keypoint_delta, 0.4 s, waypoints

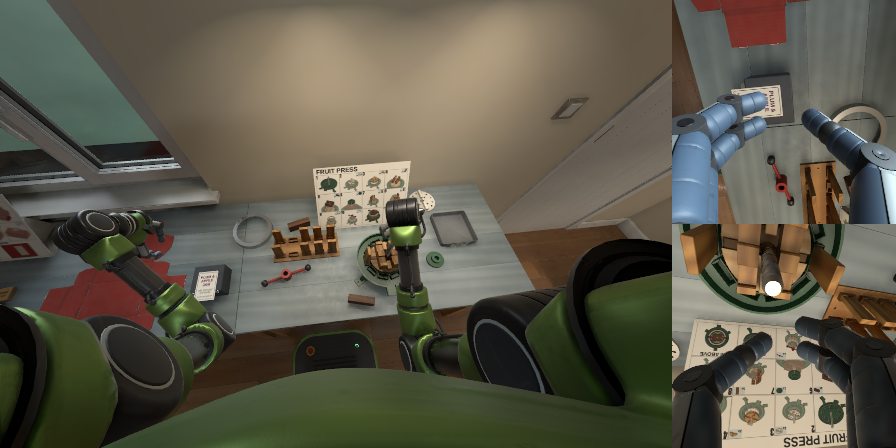R 193 692 384, -18 96 19, -91 -10 -39, 19, tips 0 -18 145, 12 17 146, -12 18 147. L -558 636 302, -17 99 1, 7 0 100, 29, tips 0 24 145, 12 -23 146, -12 -22 147. Base. Head -6 59. Camera 950, 0 86 51, 100 0 0

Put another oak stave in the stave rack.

R582553475514498503517500524t500501500i500500500m500500500 L500500500500500496500500505t500500500i500500500m500500500 B500500500
